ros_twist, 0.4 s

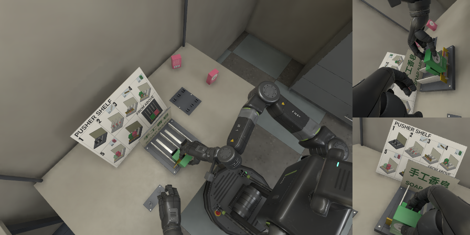R 460 152 144, 12 34 -93, 99 0 12, 24, tips 15 26 124, 24 65 126, 6 65 125, -10 43 56, -22 42 51. L 417 320 191, 43 -5 -90, -54 79 -30, 39, tips 15 -19 124, 24 -74 125, 6 -74 125, -10 -40 66, -21 -39 60. Base. Camera 405 287 995, 24 -28 -93, -76 -65 0

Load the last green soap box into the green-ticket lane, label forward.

right_twist: {linear: {x: 0.024, y: -0.002, z: 0.000}, angular: {x: 0.01, y: -0.01, z: 0.00}}
right_gripper: {position: 0.009}
right_thumb: {thumb_x: 0.000, thumb_y: 0.000, thumb_z: 0.000}
right_index: {index_x: 0.000, index_y: 0.000, index_z: 0.000}
right_middle: {middle_x: 0.000, middle_y: 0.000, middle_z: 0.000}
right_ring: {ring_x: 0.000, ring_y: 0.000, ring_z: 0.000}
right_little: {little_x: 0.000, little_y: 0.000, little_z: 0.000}
left_twist: {linear: {x: 0.000, y: 0.000, z: 0.000}, angular: {x: 0.00, y: 0.00, z: 0.00}}
left_gripper: {position: 0.039}
left_thumb: {thumb_x: 0.000, thumb_y: 0.000, thumb_z: 0.000}
left_index: {index_x: 0.000, index_y: 0.000, index_z: 0.000}
left_middle: {middle_x: 0.000, middle_y: 0.000, middle_z: 0.000}
left_ring: {ring_x: 0.000, ring_y: 0.000, ring_z: 0.000}
left_little: {little_x: 0.000, little_y: 0.000, little_z: 0.000}
cmd_vel: {linear: {x: 0.000, y: 0.000}, angular: {z: 0.000}}
